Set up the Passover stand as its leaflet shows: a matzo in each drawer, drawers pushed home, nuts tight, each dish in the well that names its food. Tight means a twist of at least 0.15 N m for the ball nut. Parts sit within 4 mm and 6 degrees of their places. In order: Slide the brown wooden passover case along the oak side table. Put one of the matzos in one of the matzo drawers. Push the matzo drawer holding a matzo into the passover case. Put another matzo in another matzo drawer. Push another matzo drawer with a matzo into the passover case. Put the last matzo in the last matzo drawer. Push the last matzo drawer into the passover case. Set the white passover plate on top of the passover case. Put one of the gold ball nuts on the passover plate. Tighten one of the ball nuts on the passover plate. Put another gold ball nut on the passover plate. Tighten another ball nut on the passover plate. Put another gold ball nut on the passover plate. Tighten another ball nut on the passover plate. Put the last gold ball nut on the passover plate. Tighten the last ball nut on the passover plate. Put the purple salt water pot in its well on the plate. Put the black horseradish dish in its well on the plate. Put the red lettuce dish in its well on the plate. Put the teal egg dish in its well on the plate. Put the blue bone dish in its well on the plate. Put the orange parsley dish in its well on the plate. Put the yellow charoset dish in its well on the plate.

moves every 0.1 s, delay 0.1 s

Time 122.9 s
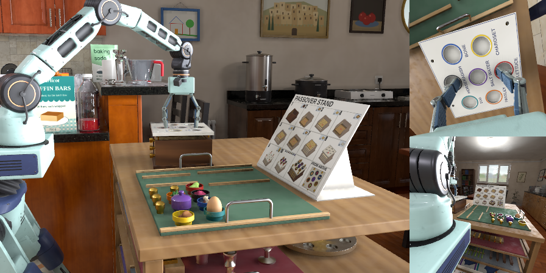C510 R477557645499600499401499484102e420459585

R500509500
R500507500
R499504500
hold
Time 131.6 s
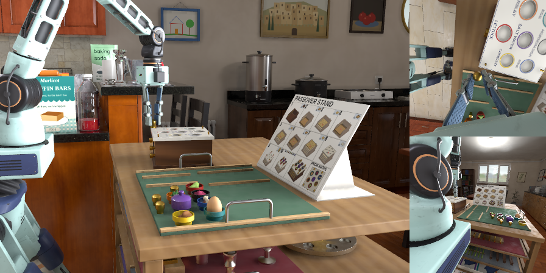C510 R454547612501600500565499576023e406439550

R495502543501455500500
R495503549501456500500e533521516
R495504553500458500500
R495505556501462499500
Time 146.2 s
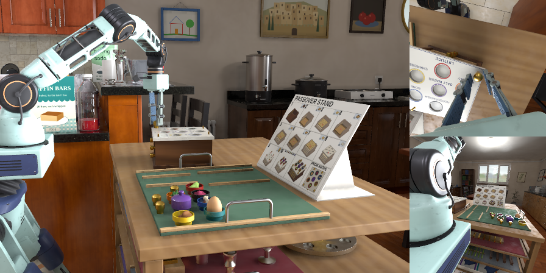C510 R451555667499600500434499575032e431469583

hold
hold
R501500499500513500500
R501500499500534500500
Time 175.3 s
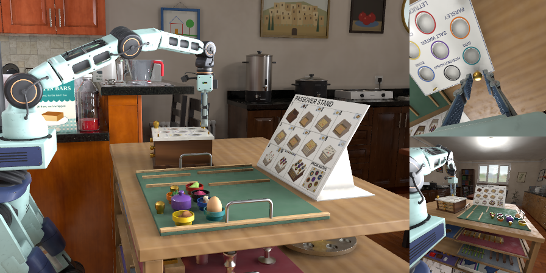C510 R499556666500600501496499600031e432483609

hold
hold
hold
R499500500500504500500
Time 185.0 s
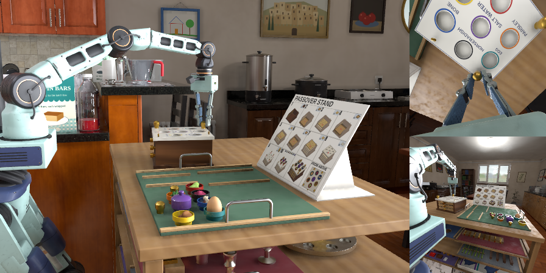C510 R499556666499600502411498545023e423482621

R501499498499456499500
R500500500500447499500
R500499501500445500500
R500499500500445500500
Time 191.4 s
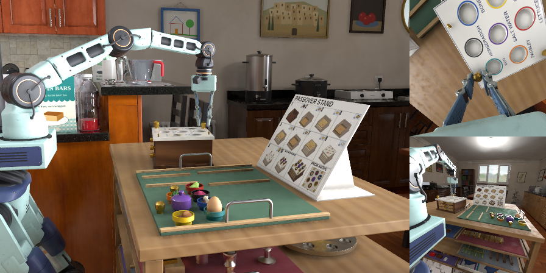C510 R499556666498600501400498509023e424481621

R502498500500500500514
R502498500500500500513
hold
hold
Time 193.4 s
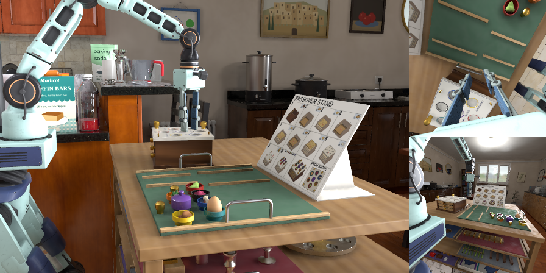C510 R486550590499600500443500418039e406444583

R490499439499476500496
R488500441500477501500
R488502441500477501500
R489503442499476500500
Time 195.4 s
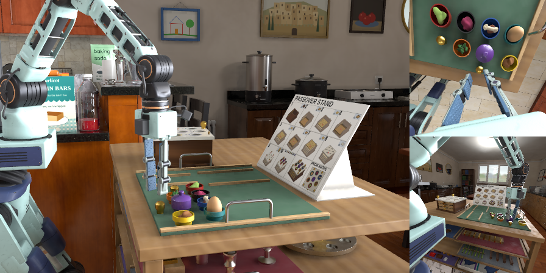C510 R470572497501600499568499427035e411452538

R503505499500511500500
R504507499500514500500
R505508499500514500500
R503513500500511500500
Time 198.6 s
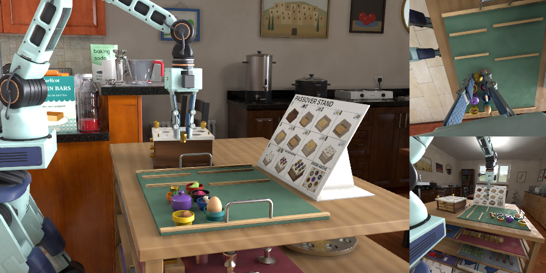C510 R484548550500600500590500544023e404443555

R513498559501467499500
R512499557501468500500
R512500556501471500500
R512501558501472500500
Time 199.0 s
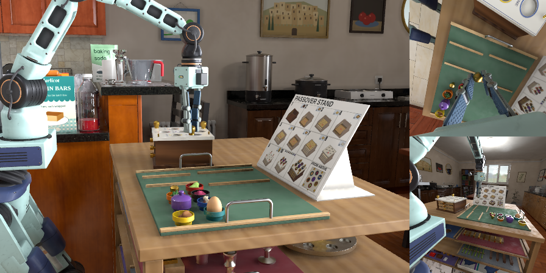C510 R490547576500600501558499581023e409445560

R512502558501475500500
R511503557500478499500
R513504557500481499500
R514504559501483500500
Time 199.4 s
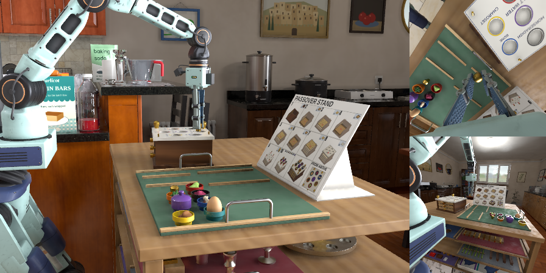C510 R495549605500600500522500598023e420453569

R514505557501485500500
R513506554501487499500
R510505543501490499500
R507503530500494499500
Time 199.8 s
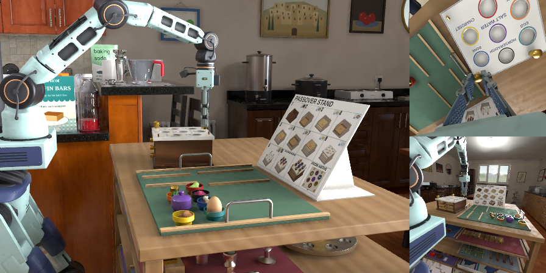C510 R500551625499600501504499600023e427461578

R504500515500497499500
R501500505
hold
hold
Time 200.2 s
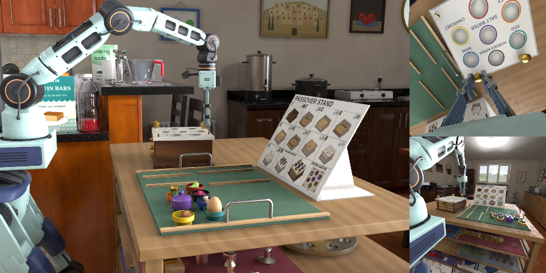C510 R502551631500600501500499600023e430465583

R504502499
R507505499
R506508499
R502508500
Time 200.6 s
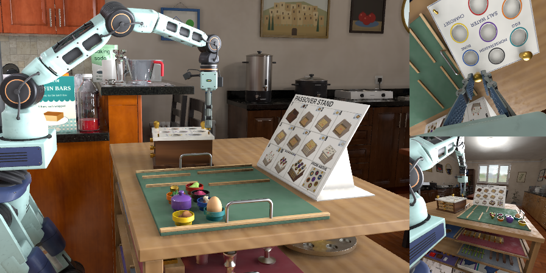C510 R503553631500600501500499600023e431466583

R500505500
hold
hold
hold
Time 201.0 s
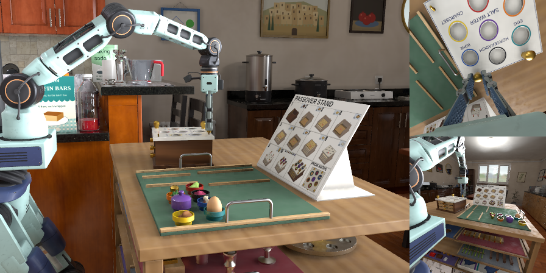C510 R504555631500600501500499600023e432467583

R500501500
R500503500500503500500
R500503500500522500500
R500502501500543500500
R500500500500552500500
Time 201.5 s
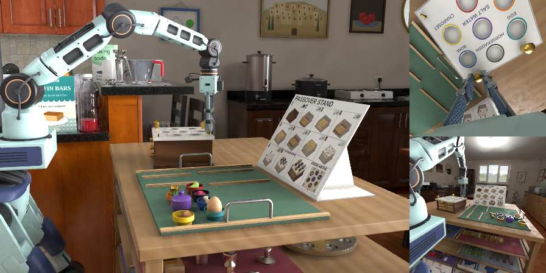C510 R504556631500600501532499595023e431467585

R500499500500554500500
R499499500500554500500
R499499499500554500500
R499499499499554500500
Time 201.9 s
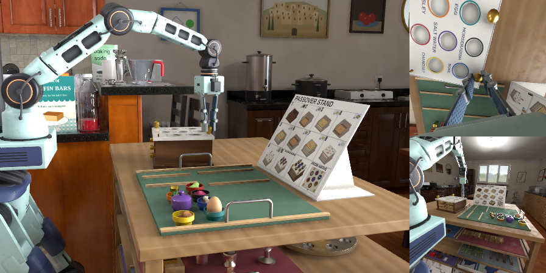C510 R504556631501600501586499550023e429465588

R499499499499554500500
R499499499500554500500
R499499499500554501500
R499499499500554501500
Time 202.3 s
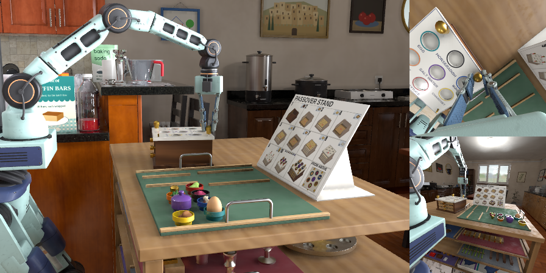C510 R504556631501600500593499462023e427464594

R499500499499555501500
R499500499499554501500
R499499499499554500500
R499499499500554500500
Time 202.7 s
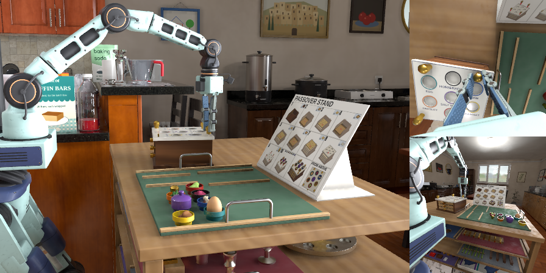C510 R504556631500600499536499407023e425464598

R499499500500554500500
R499499500500554501500
R499499500500554501500
R499499500499555500500
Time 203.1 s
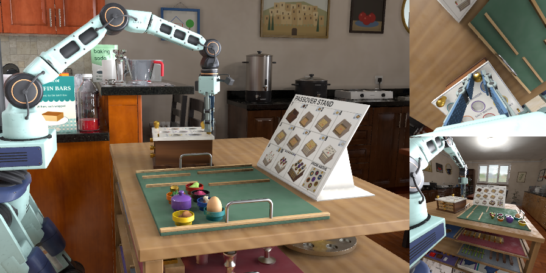C510 R504556631499600500457499410023e423465602

R499499500499555500500
R499499500500554500500
R499499500500554500500
R499499501500554501500
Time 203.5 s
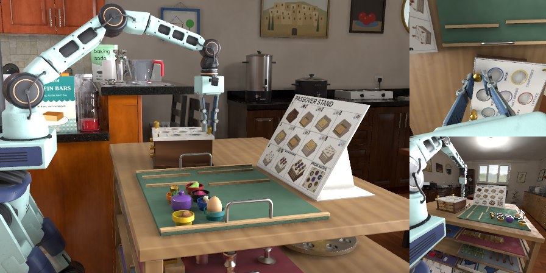C510 R503556631499600500408499461023e422465606

R500499501500554500500
R500499501499554500500e496506514
R500499501500550500500
R500499501500531500500
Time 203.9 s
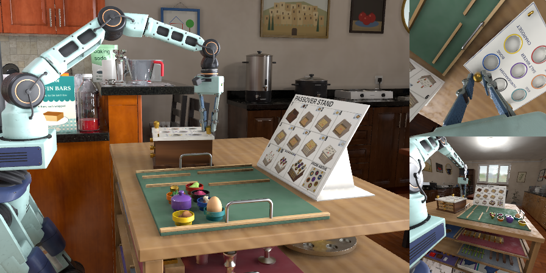C510 R503556631499600500408499540023e420467611

R500499501500507500514
R500499501500479500510
R500499501500457500500
R500500498500448500500
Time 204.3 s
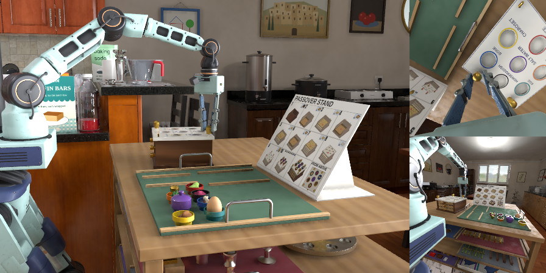C510 R503556632499600500407499536033e420467612

R500500499500447500500
R500500499500446500500
R500501500500446500500
R500501500500447500500
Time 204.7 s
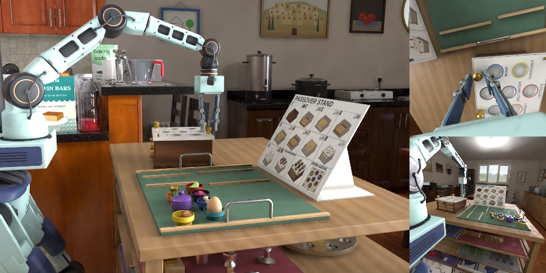C510 R503556631499600499409499458033e421466607

R499500500501446500500
R499499500501447500500
R500499499500447500500
R500500500500446500500
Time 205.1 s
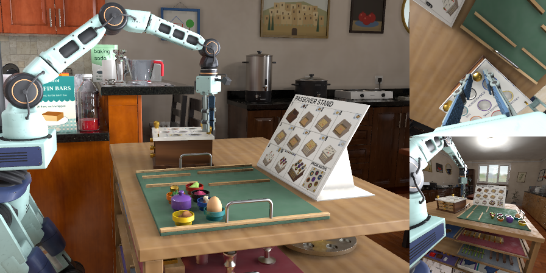C510 R503556631500600500468500405033e423464602

R500501500500446500500
R500500500500447500500
R500500500500447500500
R500500500500446500500
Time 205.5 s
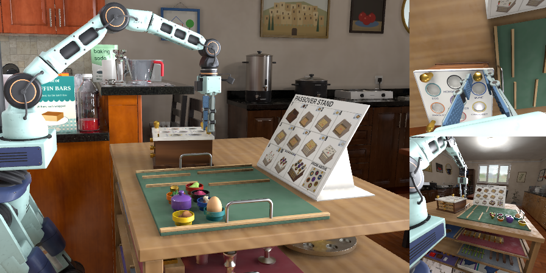C510 R503556631500600499547499411033e425464598

R500500500500447500500
R500500500500447500500
R500500500500447500500
R500500500500447500500
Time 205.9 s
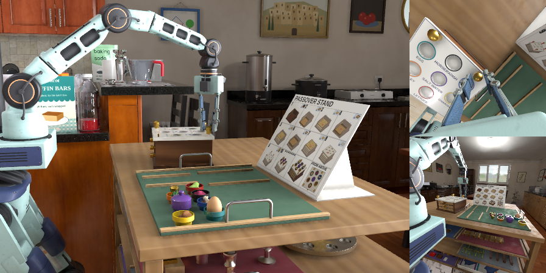C510 R503556631501600500596499472033e427464593

R500500500500447500500
R500500500500447500500
R500500500500447500500
R500500500500447500500
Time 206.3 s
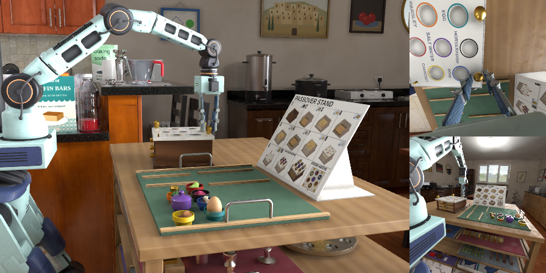C510 R503556631501600500586499550033e429465589

R500500500500446500500
R500500500500447500500
R500500500501451500500
R500500500501469500500
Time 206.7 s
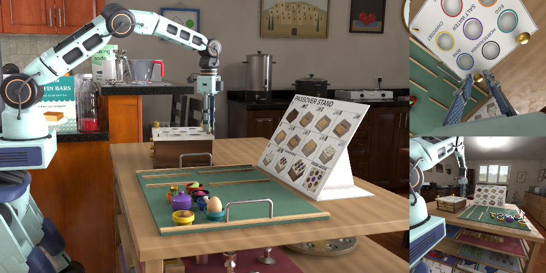C510 R503556631500600501524499597033e431467585

R500500500500489500500
hold
R500500500500500500500
hold
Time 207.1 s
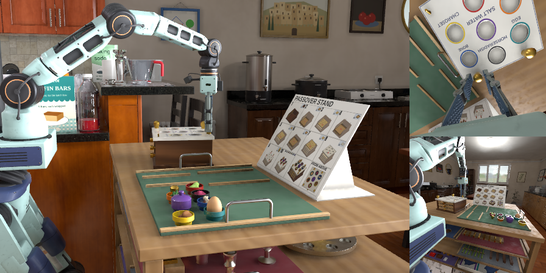C510 R503556631500600501506499600033e432467583

R500500500500500500467
hold
hold
hold
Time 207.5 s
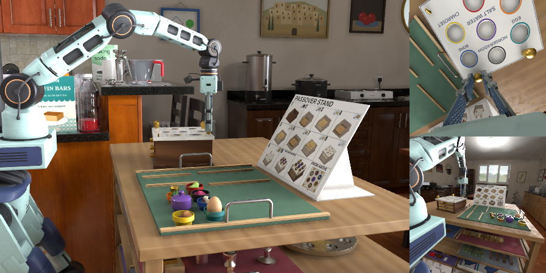C510 R503556631500600501505499600023e432467583

R500500500500504500500
R500500500500523500500
R501500500500543500500
R501500500500551500500
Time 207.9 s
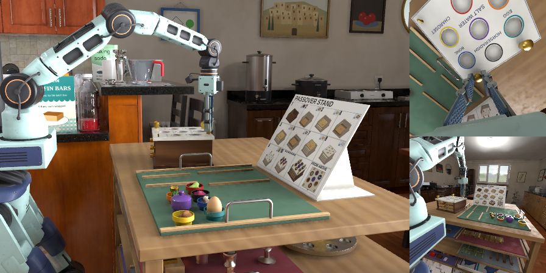C510 R503556631500600501529499596023e431467584

R500500500500553500500
R500500500499553500500
R500500500499553500500
R500500500499553500500
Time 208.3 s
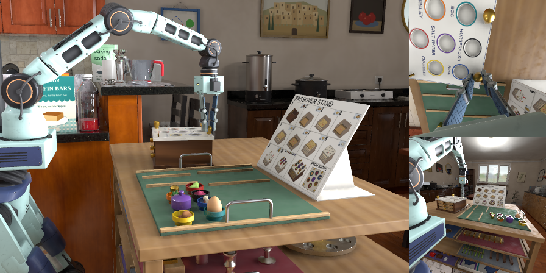C510 R504556631501600501593499537023e429465589

R499500499500554500500
R499500499500554500500
R499500499499553501500
R499500499499553501500
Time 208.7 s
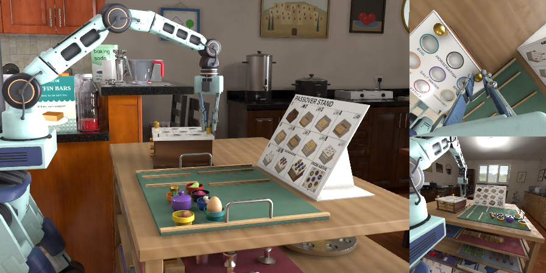C510 R504556631501600500595499467023e427464592

R498500499500553501500
R498500499500553501500
R498500499500554501500
R498500500500554501500
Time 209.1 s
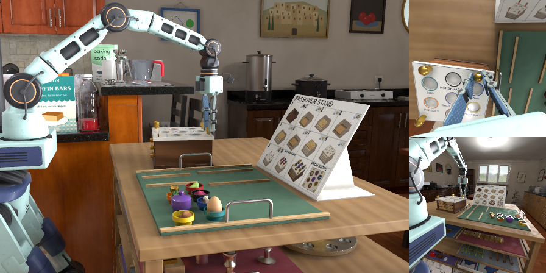C510 R504556631501600500542499409023e425464597

R498500500500553501500e495502514
R498500500500553501500
R498500500500554501500
R498499501500554501500
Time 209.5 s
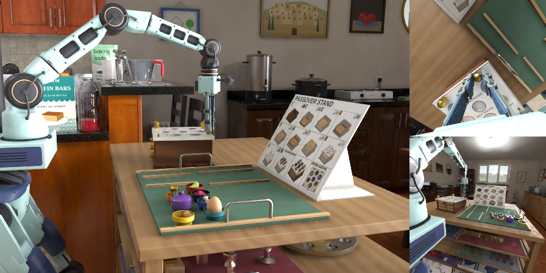C510 R504556631500600500463500407023e423465602

R498500501499553501500
R498500501499553501500
R498500501500554500500
R498500501500554500500
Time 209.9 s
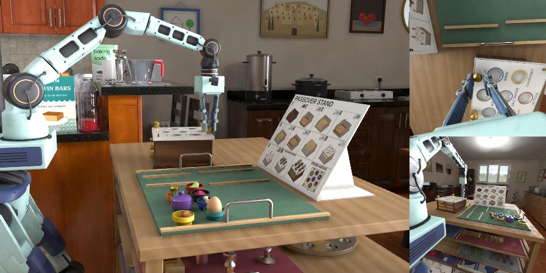C510 R504556631499600500404499472023e421466608

R499500501500553500500
R499500501500554500500
R499500501500549501500
R499500501500531501500
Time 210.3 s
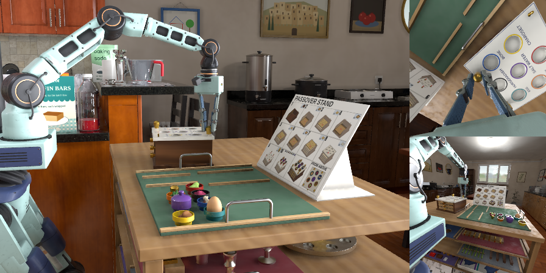C510 R503556631499600501409499541023e420467611

R499500501500507500514
R499500501500480500510
R499499501500457500500
R501499499500448500500
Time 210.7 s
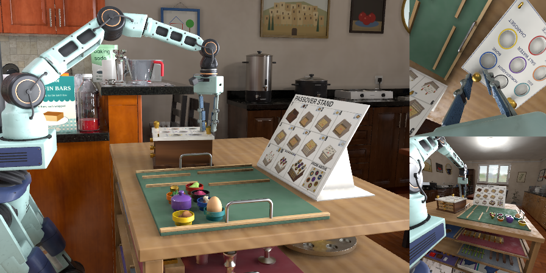C510 R503556631499600501407499537033e419467612

R501499499500447500500
R500500499500447500500
R500500500500447500500
R500500500500447500500
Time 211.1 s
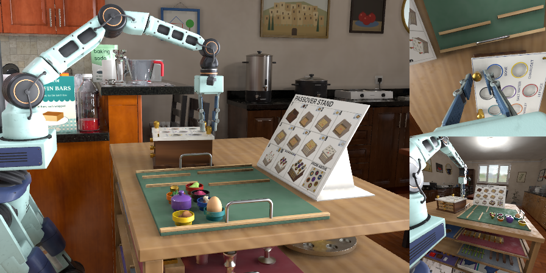C510 R503556631499600500409499459033e421465607

R501500500500446500500
R500500500500447500500
R500500500501448500500
R500500500501447500500
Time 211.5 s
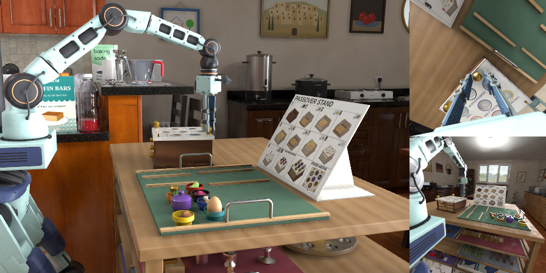C510 R503556631500600499467499406033e423465603

R500500499500447500500
R500500500500447500500
R500500500500448500500
R500500500500447500500
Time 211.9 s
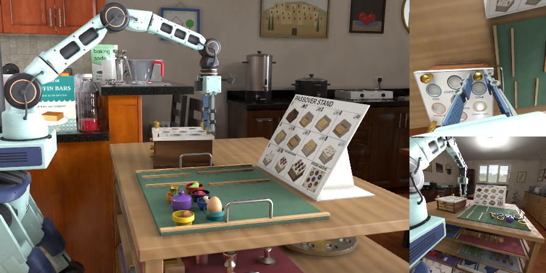C510 R503556631500600500544499410033e425464598

R499501501500447500500
R499501501500447500500
R500500500500447500500
R500500500500447500500
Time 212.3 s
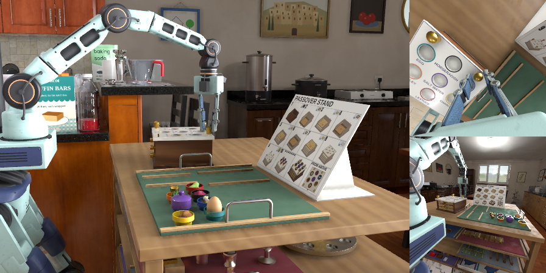C510 R503556631501600500595499469033e427464594

R500500500500448500500
R500500500500448500500
R500500500500447500500
R500500500500447500500
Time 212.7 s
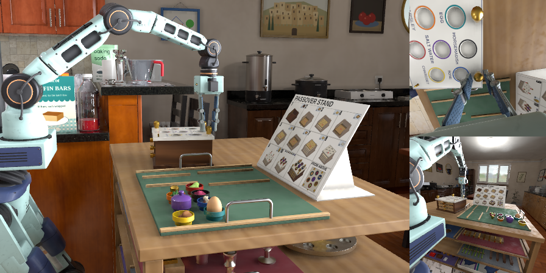C510 R503556631501600500588499547033e429465589

R500500500500447500500
R500500500501447500500
R500500500501451500500
R500500500500470500500
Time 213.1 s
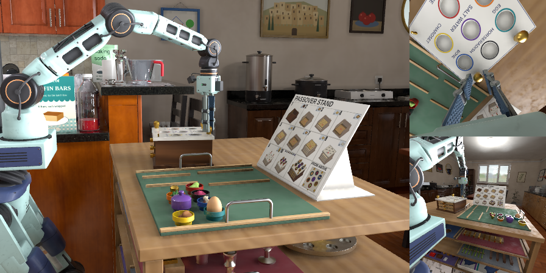C510 R503556631500600501529499596033e431466585

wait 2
R500500500500500500500
hold
R500500500500500500467
hold
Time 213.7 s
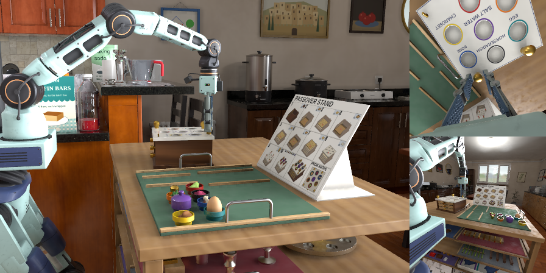C510 R503556631500600501511499599033e432467584

hold
hold
hold
hold
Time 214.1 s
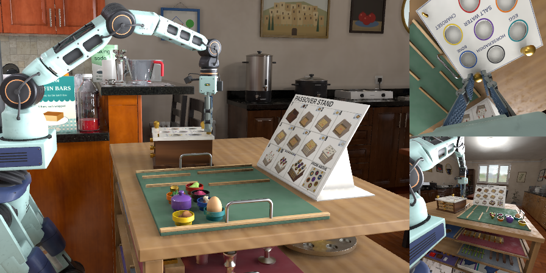C510 R503556631500600501511499599023e432467584

R500500500500504500500
R500500500500522500500
R500500500500542500500
R500500500500552500500
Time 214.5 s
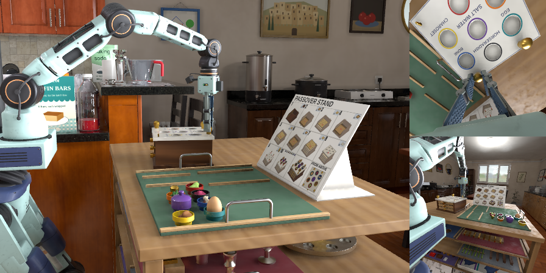C510 R503556631500600501533499594023e431467584

R500500499500553500500
R500499499500553500500
R500499499499553500500
R499499498499552501500
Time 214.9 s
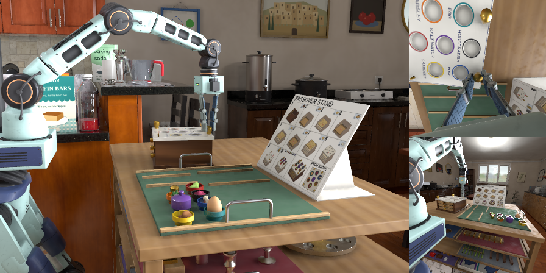C510 R503556631501600501591499541023e429465588

R499499498500552501500
R499499498500554500500
R499499498499553501500
R498499498499552501500
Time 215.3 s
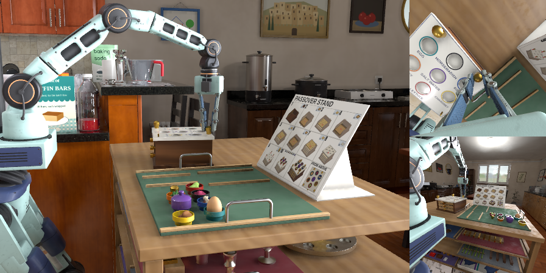C510 R504556631501600501593499464023e427464592

R498499498499553501500
R497499498499553501500
R497499499499553501500
R497499499500553501500
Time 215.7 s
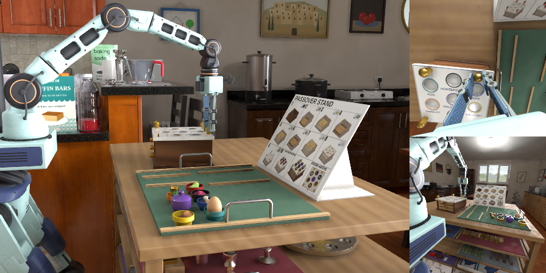C510 R504556631501600499530499405023e425464598

R497499499500553501500
R497499500500553501500
R497499500500553501500e495502515
R497499501500553501500
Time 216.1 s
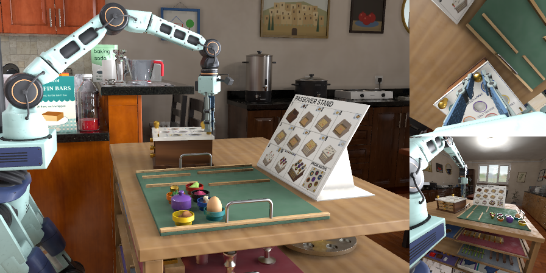C510 R504556631500600500462500408023e423464601

R497499501499553501500
R497499501500553501500
R498499501500553501500
R498499501500553501500
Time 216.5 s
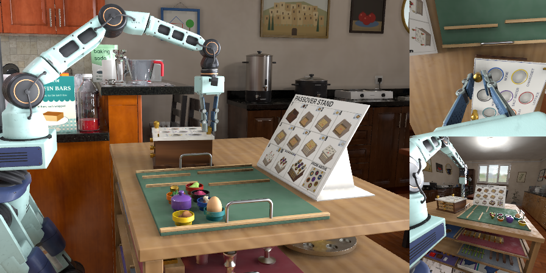C510 R504556631499600500404499473023e421466608

R498498502499552500500
R499498502499553500500
R499498502500549500500
R499498501500531500500
